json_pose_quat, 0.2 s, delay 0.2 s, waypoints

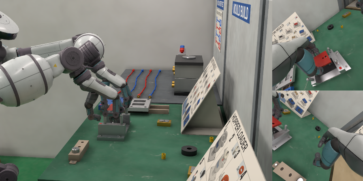R 650 -514 939, -2 1 -100, 100 -9 -2, 12, tips 24 35 133, 26 82 136, 9 54 93. L 705 -258 914, 1 1 -100, -97 26 0, 50, tips 22 -22 153, 34 -92 154, 9 -93 154. Camera 597 -1798 1381, 12 96 -25, 99 -13 -1
{"right": {"position": [0.650, -0.514, 0.939], "rotation": [0.008, -0.737, -0.676, 0.004], "gripper": 0.012, "thumb": [0.024, 0.035, 0.133], "index": [0.026, 0.082, 0.136], "middle": [0.009, 0.054, 0.093]}, "left": {"position": [0.705, -0.258, 0.914], "rotation": [0.005, -0.609, 0.793, 0.000], "gripper": 0.050, "thumb": [0.022, -0.022, 0.153], "index": [0.034, -0.092, 0.154], "middle": [0.009, -0.093, 0.154]}}

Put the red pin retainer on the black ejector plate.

{"right": {"position": [0.649, -0.514, 0.939], "gripper": 0.013, "index": [0.025, 0.082, 0.135], "middle": [0.009, 0.054, 0.092]}, "left": {"position": [0.702, -0.257, 0.906], "rotation": [0.004, -0.609, 0.793, 0.007], "gripper": 0.036, "thumb": [0.024, -0.047, 0.148], "index": [0.033, -0.078, 0.151], "middle": [0.008, -0.079, 0.150]}}
